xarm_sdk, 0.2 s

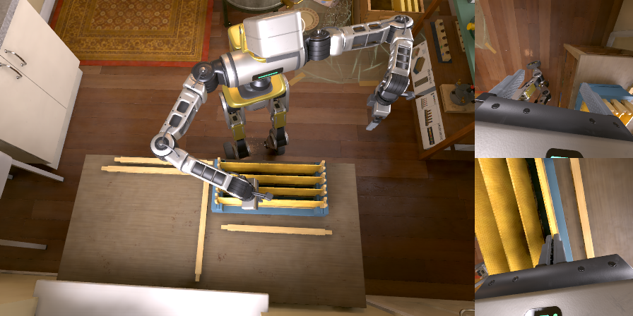R 500 -155 157, 12 35 -93, 94 -34 0, 2. L 329 360 251, 0 0 -100, 87 -50 0, 110. Base. Camera 701 -254 1293, -33 6 -94, 29 96 -5
right.set_servo_cartesian([500.5, -155.2, 157.3, -179.8, -21.6, 70.1])
right.set_gripper_position(17)
left.set_servo_cartesian([328.6, 359.7, 250.5, -180.0, 0.1, 60.2])
left.set_gripper_position(850)
base.move(0.0, 0.0, 0.0)

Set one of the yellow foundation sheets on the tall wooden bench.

right.set_servo_cartesian([501.3, -154.9, 194.5, -179.9, -21.7, 70.1])
right.set_gripper_position(0)
left.set_servo_cartesian([328.3, 359.9, 250.5, -180.0, 0.1, 60.2])
